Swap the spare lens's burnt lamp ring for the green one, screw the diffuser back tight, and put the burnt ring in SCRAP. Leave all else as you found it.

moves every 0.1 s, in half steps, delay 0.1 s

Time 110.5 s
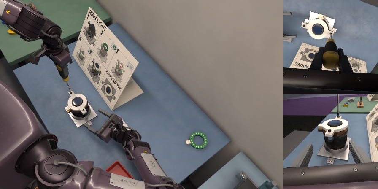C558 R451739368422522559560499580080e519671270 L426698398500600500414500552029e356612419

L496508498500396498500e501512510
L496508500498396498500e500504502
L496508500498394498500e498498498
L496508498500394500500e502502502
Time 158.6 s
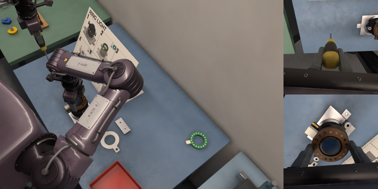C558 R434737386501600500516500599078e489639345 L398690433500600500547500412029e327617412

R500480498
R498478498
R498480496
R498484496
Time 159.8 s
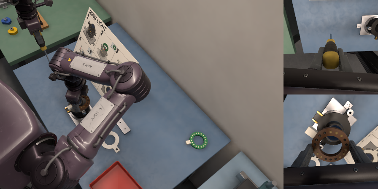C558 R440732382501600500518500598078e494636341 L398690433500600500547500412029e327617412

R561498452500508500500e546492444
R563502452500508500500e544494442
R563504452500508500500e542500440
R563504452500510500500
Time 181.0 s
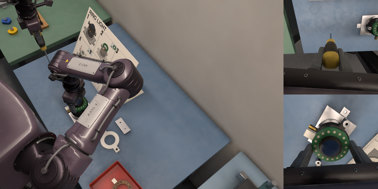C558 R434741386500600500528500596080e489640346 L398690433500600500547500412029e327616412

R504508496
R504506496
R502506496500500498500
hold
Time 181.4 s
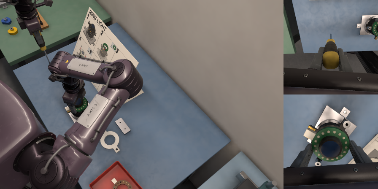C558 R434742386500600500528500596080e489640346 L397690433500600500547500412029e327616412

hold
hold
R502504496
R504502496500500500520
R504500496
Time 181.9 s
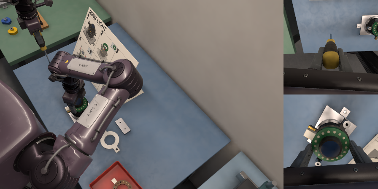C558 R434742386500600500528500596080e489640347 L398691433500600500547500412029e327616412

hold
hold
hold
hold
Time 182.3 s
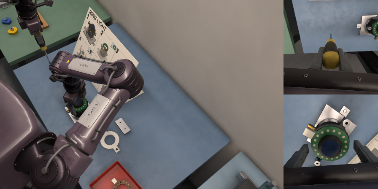C558 R435742386500600500528500596100e489640346 L398690433500600500547500412029e327616412

hold
hold
hold
hold
R500488496
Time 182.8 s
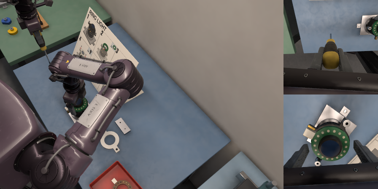C558 R435742386500600500528500596100e489640346 L398690433500600500547500412029e327616412

R500472496
R503458494
R505452490
R521466474500496500500
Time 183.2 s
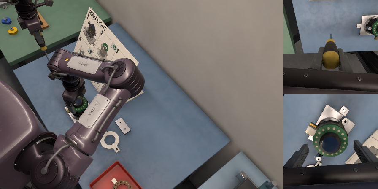C558 R435737386500600500528500596100e490637345 L398690433500600500547500412029e327616412

R536482460500494500500
R545494450500492500500e536486460
R548500449500492500500
R546502448500494500500
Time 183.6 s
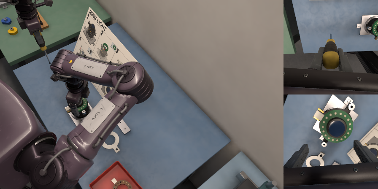C558 R442732379500600501524499597100e496633337 L398690433500600500547500412029e327616412

R545500450500494500500
R543500450500492500500
R543502450498492500500
R545510450498494498500
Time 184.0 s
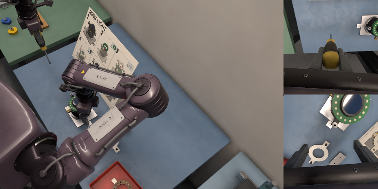C558 R453732367500600501518499598100e507632323 L398690433500600500547500412029e327616412

R547518453
R545524454500498500500
R543528456
R541532456e523514454
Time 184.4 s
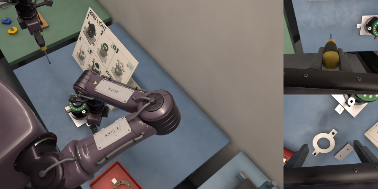C558 R462736358501600500516500599100e512634315 L398690433500600500547500412029e327616412

R537536458e518516460
R525546468e514526477
R516556480e510534497
R509560493
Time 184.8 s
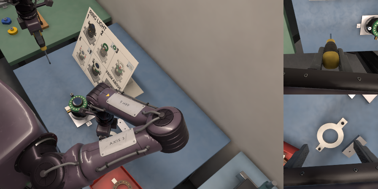C558 R469745350500600500515500599100e516638307 L398690433500600500547500412029e327616412

R504556498
R500542500e503538512
R500528500e506540501
R500514500e507524495
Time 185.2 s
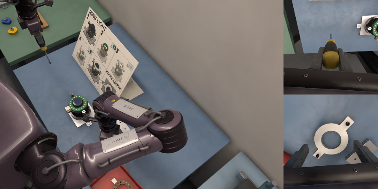C558 R471757350501600500515500599100e518646309 L398691433500600500547500412029e327616412

Re502510498
R498498498
hold
hold
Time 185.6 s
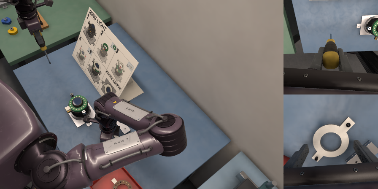C558 R471758350501600500515500599100e518650309 L398690433500600500547500412029e327616412

hold
hold
hold
R500500500
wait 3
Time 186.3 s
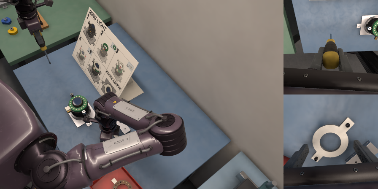C558 R471758350501600500515500599100e518650309 L398690433500600500547500412029e327616412

R496502498500500500495
R494504497
R494506497
R494510497
R496510498
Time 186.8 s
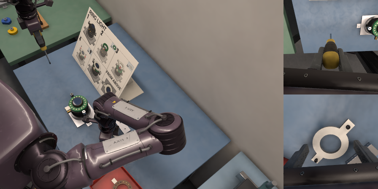C558 R470759350501600500515500599100e518650310 L398690433500600500547500412029e327616412

R498510498
R498508498
R498504498
hold
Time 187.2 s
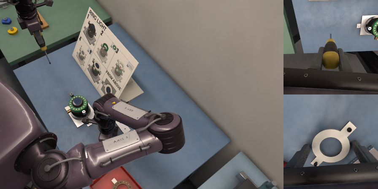C558 R469762350501600500515500599095e518652311 L398690433500600500547500412029e327616412

R500500498
R500500498502500500495
hold
hold
hold
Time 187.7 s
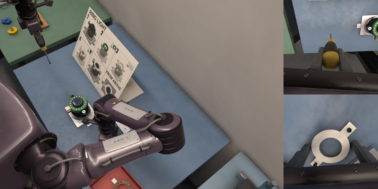C558 R469762350501600501515499599095e518652311 L398690433500600500547500412029e327616412

R498500498500500500495
hold
R500498498500500500495
R500498498
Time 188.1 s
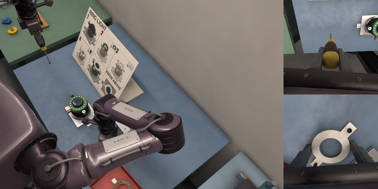C558 R469762350501600501515499599085e518652311 L398690433500600500547500412029e327616412

R500498498500500500495
hold
R500500498500500500495
hold
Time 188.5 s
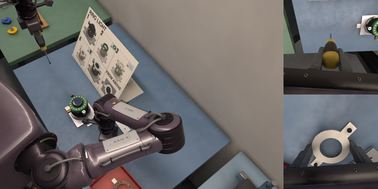C558 R469762350500600500515500599081e518652311 L398690433500600500547500412029e327616412

hold
hold
R498496498
R498492498
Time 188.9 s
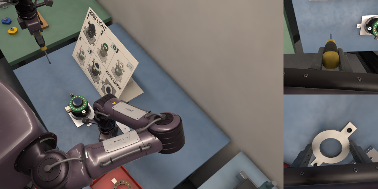C558 R469762350500600500515500599080e518652311 L398690433500600500547500412029e327616412

R498488496
R500484496
R502480496
R500476496
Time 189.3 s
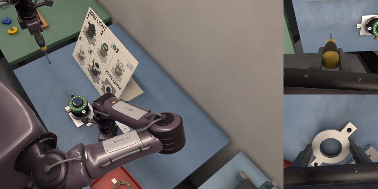C558 R469759350501600500515499599080e518650310 L398690433500600500547500412029e327616412

R500468498
R502460498
R500452498
R500446498
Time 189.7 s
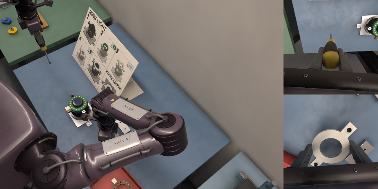C558 R469752350500600501515499599080e518647308 L398690433500600500547500412029e327616412

R498446500
R493450505
R482460516e488472519
R475468528
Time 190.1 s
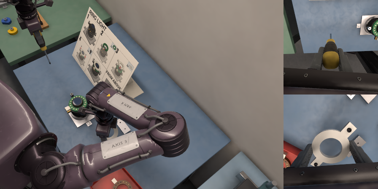C558 R468741351500600501516499599080e518641305 L398690433500600500547500412029e327616412

R469472531
R467474531
R465476531
R467478531
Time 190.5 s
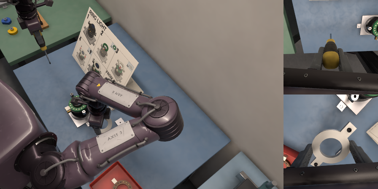C558 R462735359501600500515500599080e514636314 L398691433500600500547500412029e327616412

R467482529
R465484529
R463490530
R460494532
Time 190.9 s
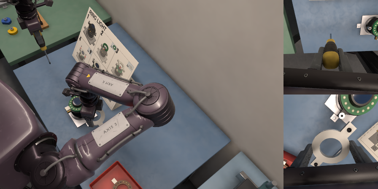C558 R454731366501600500515500599080e509634323 L398690433500600500547500412029e327616412

R462496534
R464498534
R462500534
R460500534
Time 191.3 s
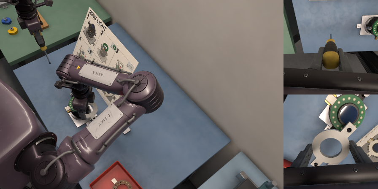C558 R444731375501600500515500599080e500635334 L398690433500600500547500412029e327616412

R462498534e460498538
R464500534
R466500533
R471502529
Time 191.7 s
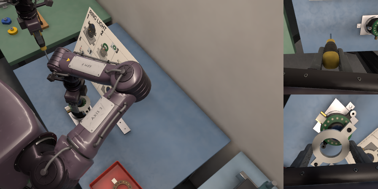C558 R436731383501600500515500599080e492635342 L398690433500600500547500412029e327616412

R478506522
R485510512
R491508505
R498506500
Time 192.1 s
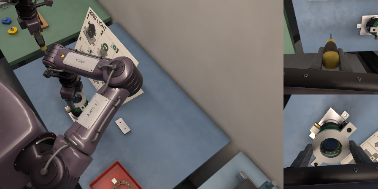C558 R432733387501600500515500599080e488636345 L398690433500600500547500412029e327616412

R502506496
R503504494
R502502496
R500502496
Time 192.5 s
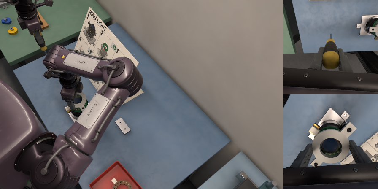C558 R433734387500600500515500599080e488637346 L398690433500600500547500412029e327616412

R500502496
R500502496
hold
hold
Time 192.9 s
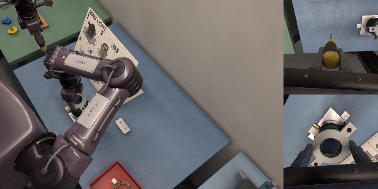C558 R433735387500600500515500599080e488638346 L398690433500600500547500412029e327616412

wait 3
R500498496
hold
R500498496
hold
hold
R500500496
R503502494
R503506494
R500506496
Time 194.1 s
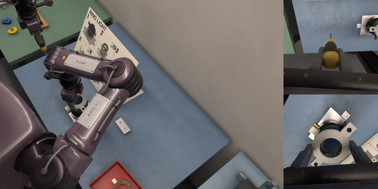C558 R433735386501600500515500599080e489638346 L398690433500600500547500412029e327616412

R500506496
R500504496
R500502496
R500502496
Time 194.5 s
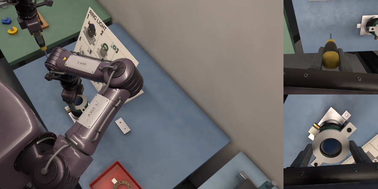C558 R433737386500600500515500599080e489639346 L398690433500600500547500412029e327616412

hold
hold
R502502496
R502504498
R502506498
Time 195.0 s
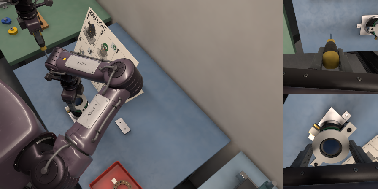C558 R433737386500600500515500599080e489639346 L398690433500600500547500412029e327616412

R502504498500502498500
R500504496
R500502496
R502502496
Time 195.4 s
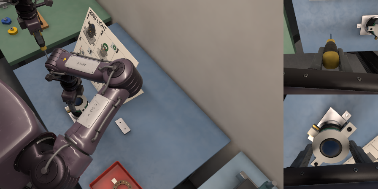C558 R433739386501600500516500599080e488640347 L398690433500600500547500412029e327616412

R502502498
R502504498
hold
R502504496
hold
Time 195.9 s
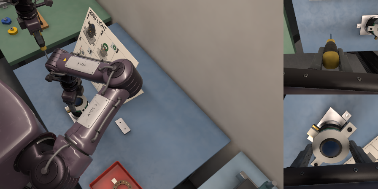C558 R433739386501600501516499599080e488640347 L398690433500600500547500412029e327616412

hold
R502502496
R502502496500500500522
hold
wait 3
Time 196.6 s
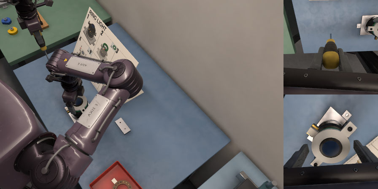C558 R433739386500600500516499599102e489640346 L398690433500600500547500412029e327616412

hold
hold
hold
hold
R500486496
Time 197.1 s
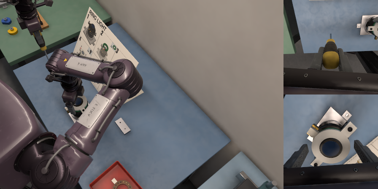C558 R433739386501600500516499599102e488640347 L398690433500600500547500412029e327616412

R500474496
R503460494502502504500
R507454493501504508500
R514458485504508517500
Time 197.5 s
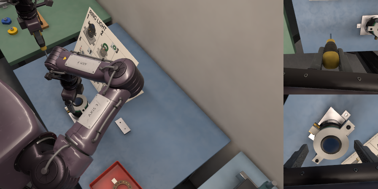C558 R433734386499600501517499599102e490638345 L398690433500600500547500412029e327616412

R517466476506512523500
R519474472507514525500
R519478472507514527495
R517482476507514527500
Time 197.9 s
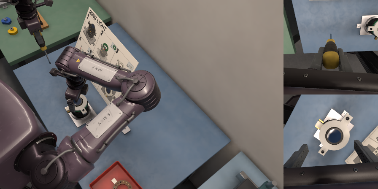C558 R437727382485599506525498597102e503638333 L398690433500600500547500412029e327616412

R516488478509512525500
R514494479511512525500
R514500481511512525495
R516502482511510525500
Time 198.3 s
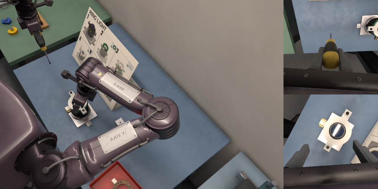C558 R441724377464592516536497593092e517646311 L398690433500600500547500412029e327616412

R516502480513510526495
R516504480513512526500 L505498488500498500500
R516504480513512526497 L512498479
R516504482513512526500 L521498470500496500500
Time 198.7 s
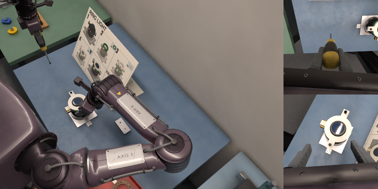C558 R444725374451583527543496590087e521653296 L398690433500600500547500412029e327616412

R514502481513512526500 L528500463500494500500
R516502484513512526500 L533502457500494500500
R516504484513510526500 L533500455500494500500
R514506483513510526500 L531500453500494500500
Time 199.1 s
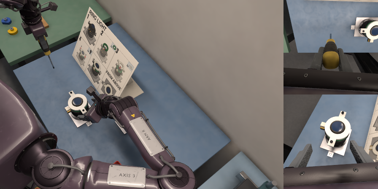C558 R448725371440569539552497585084e521660276 L404691426500600500551500414029e331614413

R510506485513510526500 L531502453500494500500
R505512492516510524500 L529502455500494498500
R500518498516510524500 L529502457498496498500e529496511
R496522500518508524500 L529500457498496500500e535496510
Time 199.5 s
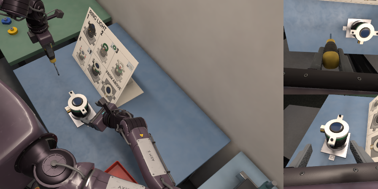C558 R450727368431552551559498581084e518665264 L411691416500600500555501416029e337611414

R492524499518508524500 L531500455500494500500e538490506
R494524497518508522500 L531502455500494500500e538486502
R494522497516508518500 L529502455500494500500e538486500
R494518499512506515500 L529504457500494498500e538488500
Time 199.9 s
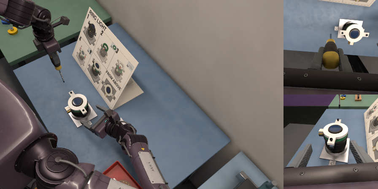C558 R449732368427532561564499577084e517670261 L419692406499600500558500419029e345609415

R496512500509504511500 L526506462498494498500e538492500
R498506500505502507500 L521508472
R498502500502502502500 L514510481500498500500
L507508491
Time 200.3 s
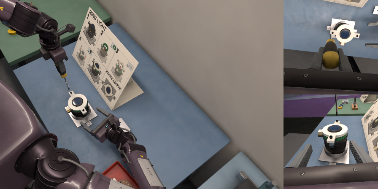C558 R449735368427521565566499575084e516674262 L425694398500600500561500421029e352607415

L500506496
L496504498
L496504500
R498498500
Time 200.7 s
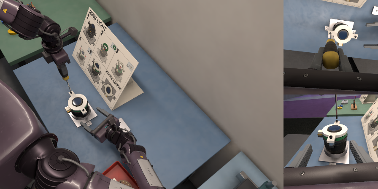C558 R449736368427521565567499575084e516674262 L426695397500600500561500421029e354607415

hold
hold
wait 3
R496500502 L496498500
hold
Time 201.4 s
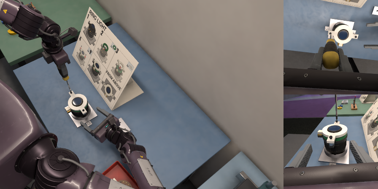C558 R449735368427521565567499575084e516674262 L426696397500600500561500421029e354607415

L496500500
hold
hold
L496500500
L496504500
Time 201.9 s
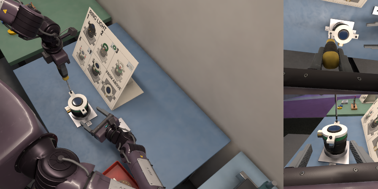C558 R449736368427521565567499575084e516674262 L426696397500600500561500421029e354607415

hold
L498504498
L498506498
L498508498
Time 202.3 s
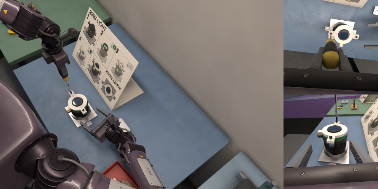C558 R449736368427521565567499575084e516674262 L426697397500600500562500421029e355608416

hold
hold
hold
L498506500498522500500
